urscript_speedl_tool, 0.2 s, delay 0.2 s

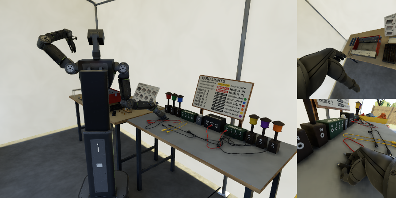R 161 751 1874, 42 83 37, 66 0 -75, 3, tips 15 26 90, 16 46 92, 5 36 60, -8 34 54, -18 33 48. L -753 105 2053, 0 100 0, 6 0 -100, 81, tips 13 10 103, 18 -89 104, 3 -90 105, -11 -90 102, -24 -88 86. Base. Camera 1570, 0 28 96, 100 0 0

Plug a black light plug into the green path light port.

speedl(in_tool([0.000, 0.000, 0.000, 0.00, 0.00, 0.00]), a=5) # right
rq_move(255) # right
set_thumb([0.000, 0.000, 0.000]) # right
set_index([0.000, 0.000, 0.000]) # right
set_middle([0.000, 0.000, -0.007]) # right
set_ring([0.000, 0.000, -0.006]) # right
set_little([-0.001, 0.000, -0.005]) # right
speedl(in_tool([0.000, 0.000, 0.000, 0.00, 0.00, 0.00]), a=5) # left
rq_move(0) # left
set_thumb([0.000, 0.000, 0.000]) # left
set_index([0.000, 0.000, 0.000]) # left
set_middle([0.000, 0.000, 0.000]) # left
set_ring([0.000, 0.000, 0.000]) # left
set_little([0.000, 0.000, 0.000]) # left
set_base([0.000, 0.000, 0.00])
